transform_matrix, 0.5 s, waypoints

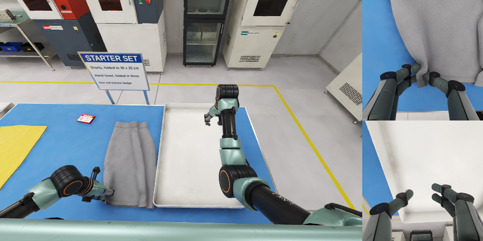R 583 -168 131, 15 0 -99, 0 100 0, 37, tips 0 -28 146, 12 26 147, -12 26 147. L 238 337 35, 0 -7 -100, 4 -100 7, 2, tips 0 8 143, 12 -11 145, -12 -11 145. Base. Head 1 51. Camera 128 2 714, 62 1 -78, 2 -100 0
right matrix: -0.989 0.004 0.146 0.583 0.004 1.000 0.004 -0.168 -0.146 0.005 -0.989 0.131; gripper: 0.037; thumb: 0.000 -0.028 0.146; index: 0.012 0.026 0.147; middle: -0.012 0.026 0.147
left matrix: 0.999 0.042 -0.001 0.238 0.041 -0.996 -0.073 0.337 -0.004 0.073 -0.997 0.035; gripper: 0.002; thumb: 0.000 0.008 0.143; index: 0.012 -0.011 0.145; middle: -0.012 -0.011 0.145
base: 0.000 0.000 0.000
head: 0.018 0.897

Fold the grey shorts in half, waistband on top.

right matrix: -0.989 0.004 0.146 0.583 0.005 1.000 0.006 -0.169 -0.146 0.007 -0.989 0.131; thumb: 0.000 -0.027 0.146
left matrix: 0.999 0.041 -0.001 0.238 0.041 -0.997 -0.071 0.335 -0.004 0.071 -0.997 0.036; gripper: 0.000; thumb: 0.000 -0.007 0.135; index: 0.012 0.002 0.140; middle: -0.012 0.002 0.140
base: -0.002 0.078 0.002
